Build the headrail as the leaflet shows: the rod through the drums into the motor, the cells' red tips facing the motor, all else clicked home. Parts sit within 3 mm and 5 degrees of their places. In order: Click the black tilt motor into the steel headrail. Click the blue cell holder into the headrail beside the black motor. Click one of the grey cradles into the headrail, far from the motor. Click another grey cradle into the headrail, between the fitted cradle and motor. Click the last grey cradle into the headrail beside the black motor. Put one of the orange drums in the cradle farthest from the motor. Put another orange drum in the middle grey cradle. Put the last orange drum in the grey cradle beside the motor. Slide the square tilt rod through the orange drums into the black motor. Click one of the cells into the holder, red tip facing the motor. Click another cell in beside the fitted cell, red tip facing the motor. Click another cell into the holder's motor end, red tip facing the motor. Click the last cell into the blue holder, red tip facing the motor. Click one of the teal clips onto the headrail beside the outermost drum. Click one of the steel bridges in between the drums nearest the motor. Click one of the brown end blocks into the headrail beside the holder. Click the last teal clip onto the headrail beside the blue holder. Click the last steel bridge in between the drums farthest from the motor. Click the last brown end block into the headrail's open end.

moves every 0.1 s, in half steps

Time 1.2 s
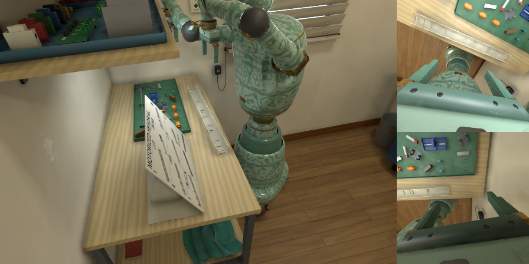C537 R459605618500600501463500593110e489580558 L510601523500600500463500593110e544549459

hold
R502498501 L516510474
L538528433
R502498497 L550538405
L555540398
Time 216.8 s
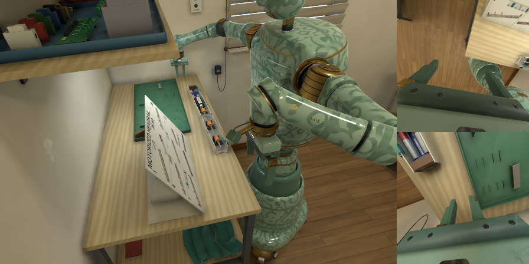C537 R465665623500600499400500498030e532591605 L536622369500600499481501598110e600583338

R491498508
hold
R502500501
B500499501
B504491511
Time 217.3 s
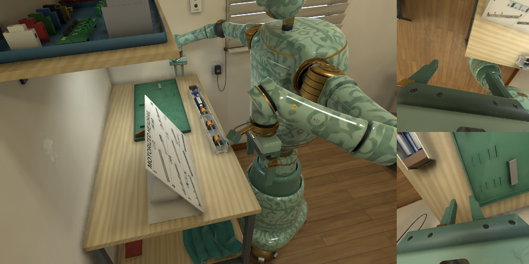C537 R464665624499600500400499498030e530591604 L536622369500600499480501598110e600583339

B512478528
R496504502500500500500 B518468543
B521463549
R499500502 B520465546
B514476533
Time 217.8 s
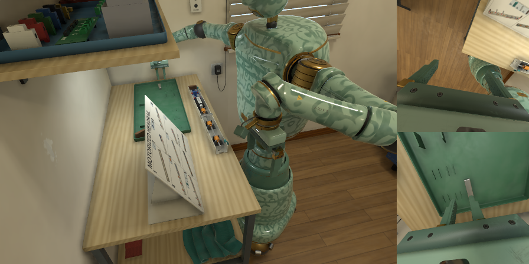C537 R431666617499600500401499483030e500591608 L539622376500600499466501594110e608583355

B506490514
hold
hold
hold
hold
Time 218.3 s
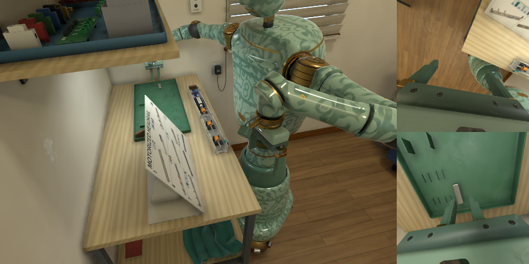C537 R426665615499600500402499481030e495591607 L541622376500600499464501593110e609583357

hold
hold
R513524500
R522552502
R519558502497498500500
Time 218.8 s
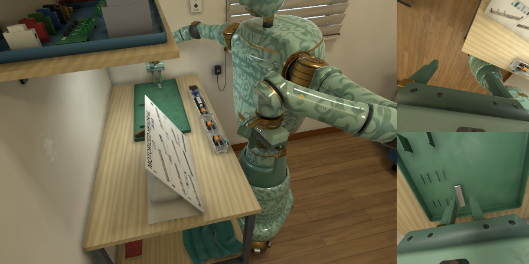C537 R428671615499600500402499481030e496592608 L540622376500600499464501593110e609583357

R514548501
R508530499
R503512500
hold
R500500500
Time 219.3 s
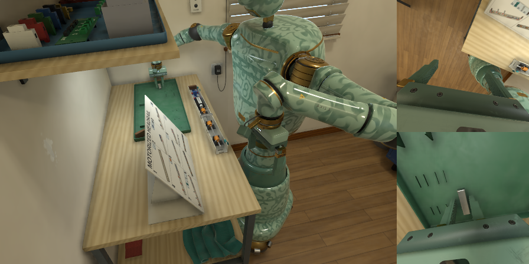C537 R430678615499600499402499480030e496594607 L540622376500600499464501593110e609583357

R500500500500500500470
hold
hold
hold
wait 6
R500460497
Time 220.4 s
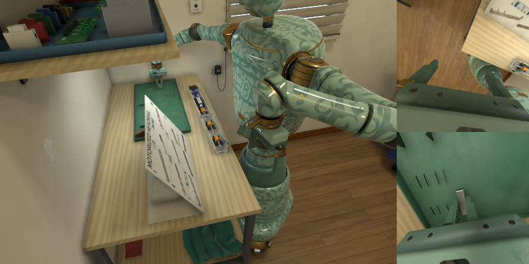C537 R430678615499600499402499480015e495594607 L540622376500600499464501593110e609583357

R505426491502498501500
R527434460502486501500
R548462423500474500500
R559482404500466497500
R564494397500464497500
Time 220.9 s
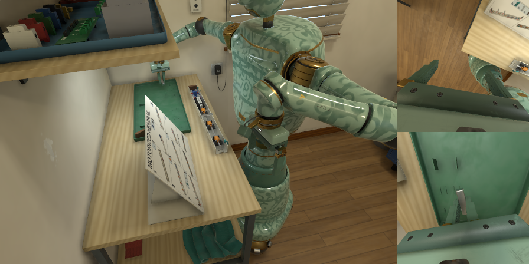C537 R438665601498600501407499464015e505588614 L541622376500600499464501593110e609583357

R566498394498464499500
R568498393498464499500
R566500394498464499500
R566500394498464499500
R566500394500464497500
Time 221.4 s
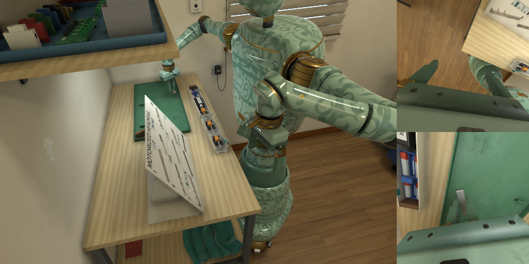C537 R455666572498600500424499435015e507587615 L540622376500600499464501593110e609583357

R566500394500464497500
R566500394498464499500
R566498394498464499500e449520467
R565498396498464499500e440520457
R564498397498464499500
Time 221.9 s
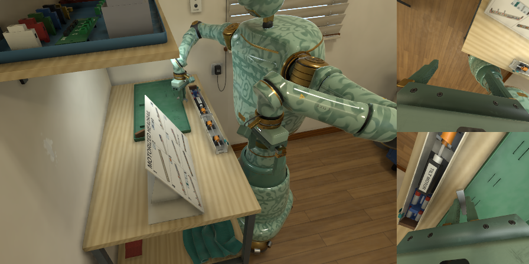C537 R472666542499600500450500413015e495592607 L541622376500600499464501593110e609583357

R567500397500464497500
R565500399500464497500
R564500397498464499500
R564500397498464499500
R564500397500466500500
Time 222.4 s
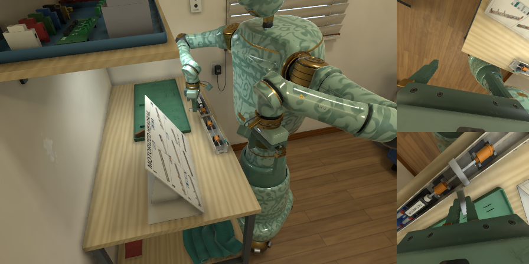C537 R489666513501600500483501402015e475602583 L540622376500600499464501593110e609583357

R564498397500466500500
R564498397498464499500
R561500401498466499500
R552500416498472499500
R540498437498478499500
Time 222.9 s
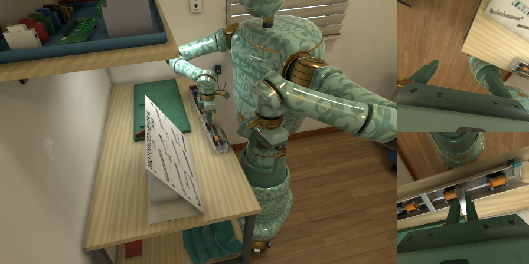C537 R505667486501600501514501401015e466606545 L540622376500600499464501593110e609583357

R522498466498488499500
R507500491498496499500
hold
hold
hold
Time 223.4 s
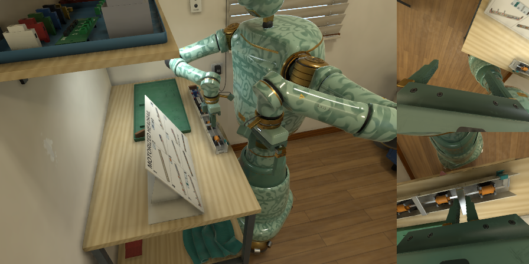C537 R507667482501600501519500402015e466607540 L540622376500600499464501593110e609583357

hold
R502510497
R505518494
R504512495500500503500
R503506500
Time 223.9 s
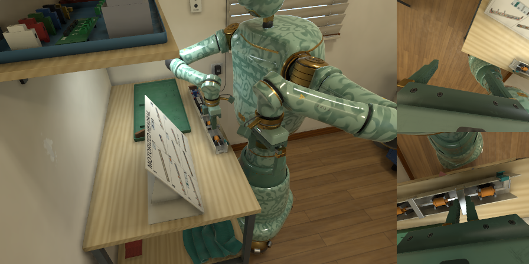C537 R508669481501600501519501402015e467609538 L540622376500600499464501593110e609583357

R502508501500500500500
R500514500
R500510500
hold
hold
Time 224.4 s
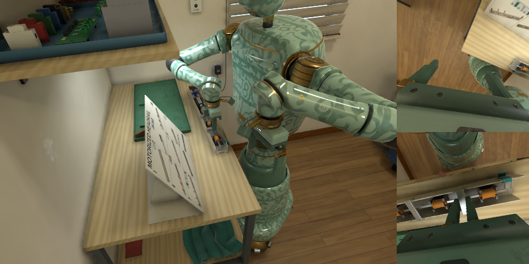C537 R508671481501600501519501402015e467610539 L541622376500600499464501593110e609583357

hold
R500508500
R500516500
R500512500
hold
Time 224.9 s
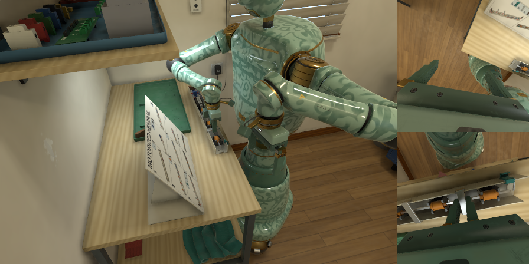C537 R508674481501600501519501402015e468612539 L541622376500600499464501593110e609583357

hold
hold
R498498499500500500515
R498494499500500500509
R500492500
R502494501
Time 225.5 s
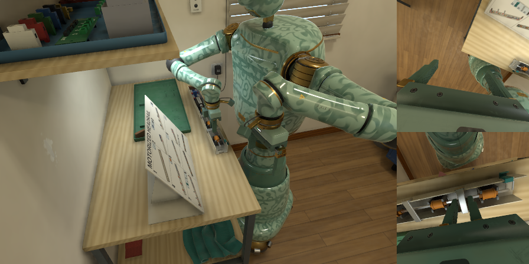C537 R508673481501600501519501402024e467611539 L540622376500600499464501593110e609583357

hold
hold
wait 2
R502484501
R495468506
R465470531500494500500
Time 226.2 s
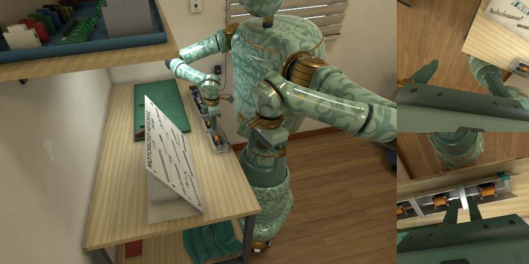C537 R506668482501600501520501402024e466608539 L541622376500600499464501593110e609583357

R437480560500490500503
R419488576499488502500
R414494579499486502500e520492626
R414496579502484501500
R414494579502484501500
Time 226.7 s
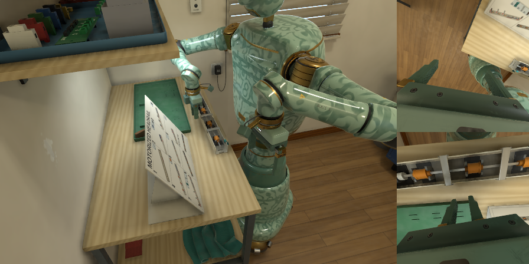C537 R484665503500600501533501405027e469604570 L541622376500600499464501593110e609583357

R410494574499486502500
R405496565500486503500
R396498535502484501500
R390498497502482501500
R394498459500482503500
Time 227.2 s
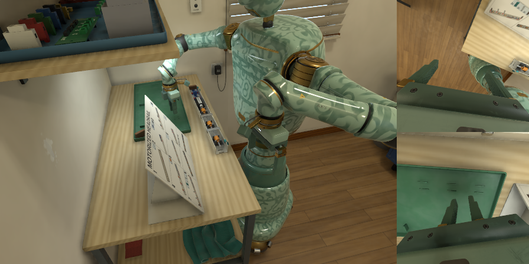C537 R457664513500600501546500411027e475601582 L541622376500600499464501593110e609583357

R400498436500484503500
R405498424500486503500
R407498424498486503500
R407498421498484503500
R410498423500484503500
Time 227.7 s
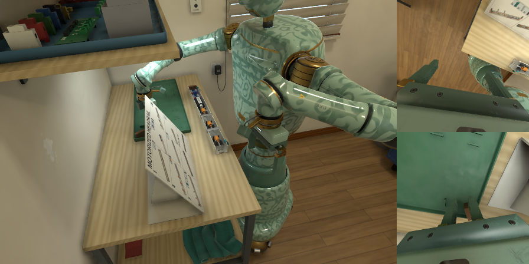C537 R430664494501600500558500419027e466603558 L540622376500600499464501593110e609583357

R424498435500488503500
R445498451499492504500
R471498472
hold
hold
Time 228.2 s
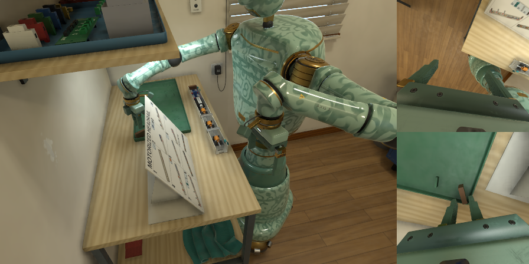C537 R420664486500600500562500422027e465604542 L540622376500600499464501593110e609583357

hold
hold
hold
R500518497
R497536498499502502500
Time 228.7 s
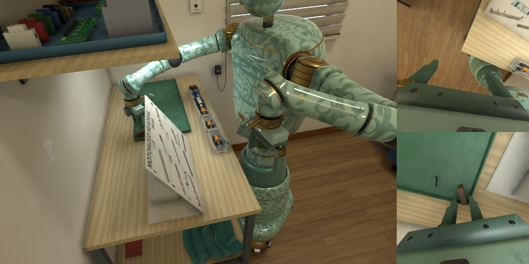C537 R420667486499600500562501422027e465604541 L541622376500600499464501593110e609583357

R497538498
R500532497
R500520500
R500508500
hold
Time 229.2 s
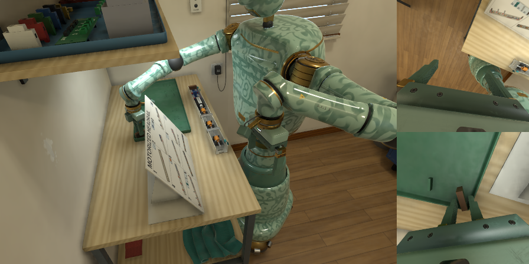C537 R419673485498600500562501421027e466608539 L540622376500600499464501593110e609583357

hold
R500498500498500499473
hold
R502500501500500500500
hold
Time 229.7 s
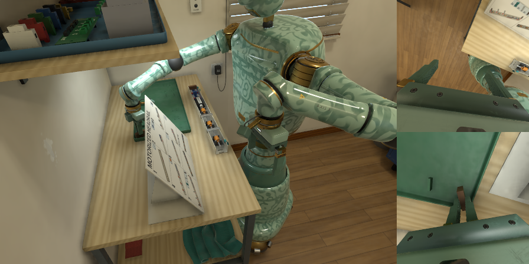C537 R419673485499600499562500421013e466608539 L540622376500600499464501593110e609583357

hold
hold
R502462501
R508430506500502500500
R542436521501504498500e490464554
R580462538501508496500
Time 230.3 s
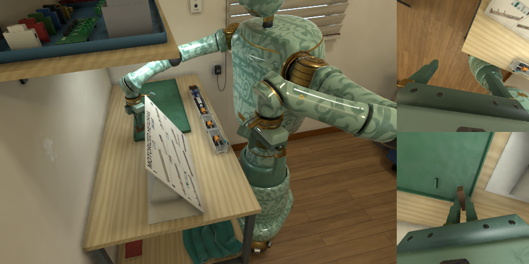C537 R423663487498600499560501420013e465603546 L540622376500600499464501593110e609583357

R599482549502510494500
R608494553502510491500
R611500553502512491500
R613502551503512492500
R611502553503510492500
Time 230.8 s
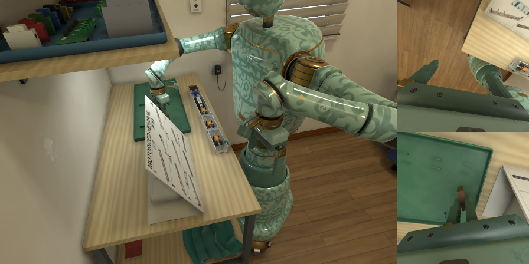C537 R452661499502600500552499414013e468601568 L540622376500600499464501593110e609583357

R610502552503510492500
R613502547503512492500
R615500535503514492500
R610500500502514491500
R601500460503514492500
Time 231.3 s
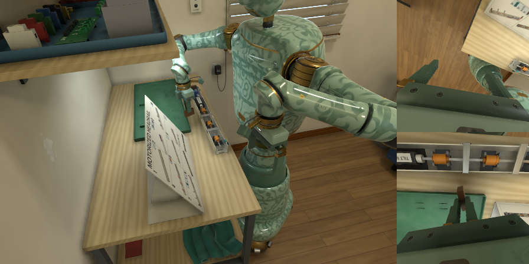C537 R481661508507600501541498409013e472600578 L541622377500600499464501593110e609583357

R580500426503512492500
R562500403503512492500
R552500396502512494500
R551500395501512496500
R552500393501512496500
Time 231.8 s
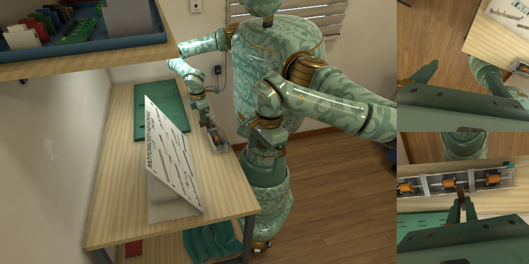C537 R498662482513599504530500405013e465602546 L540622376500600499464501593110e609583357

R549498393501510496500
R549498393501510496500
R549500396501512496500
R541500413500510497500
R531500435500506497500
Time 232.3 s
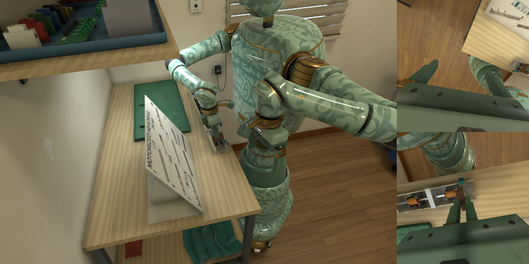C537 R511662454517598505521501402013e470602516 L541622376500600499464501593110e609583357

R517498465498504499500
hold
hold
R499500502
hold
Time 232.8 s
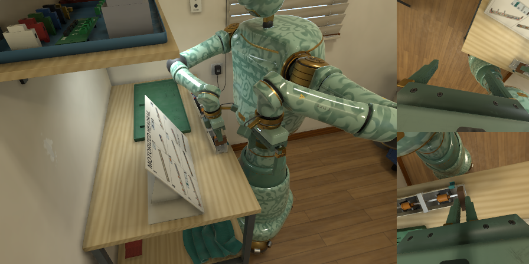C537 R513662450517598504519501402013e472602512 L540622376500600499464501593110e609583357

hold
R502506501
R503512502
R503514502
R500516500
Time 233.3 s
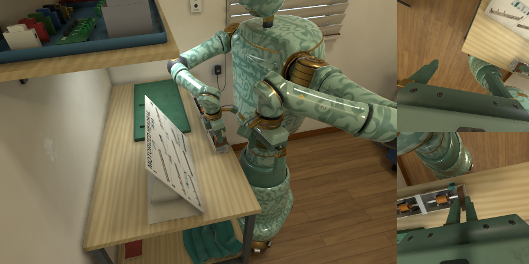C537 R513665450517598504519501402013e472604512 L540622376500600499464501593110e609583357

R496510499
R496504499500500503500
R500508500495500519500
R506514502491500534500
R506510502493500525500
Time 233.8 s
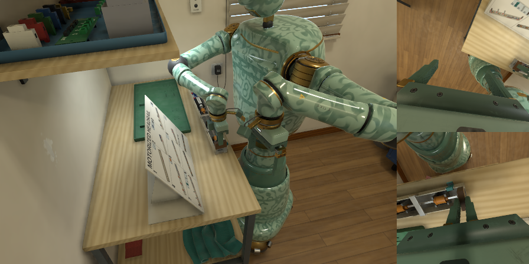C537 R513668450501600501519500402013e473603509 L541622376500600499464501593110e609583357

R502502501498500509500
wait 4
R502498501
hold
R502500501
R502500501
hold
hold
